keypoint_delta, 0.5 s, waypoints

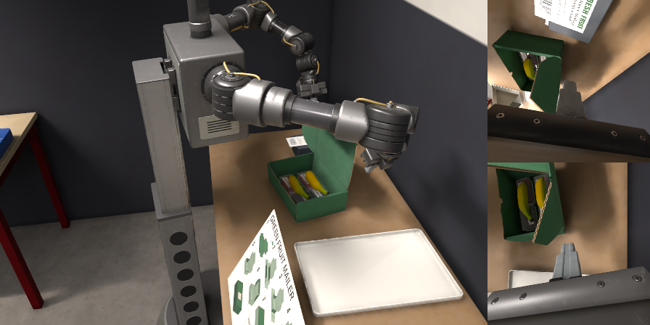R 370 828 1190, -18 86 47, 94 1 34, 0. L 248 827 1600, 11 87 -49, 97 1 24, 0. Base. Camera 1835, -3 55 84, 100 5 0

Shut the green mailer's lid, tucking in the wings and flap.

R496498499498500499506500502 L496498499502501500502501500 B500500500
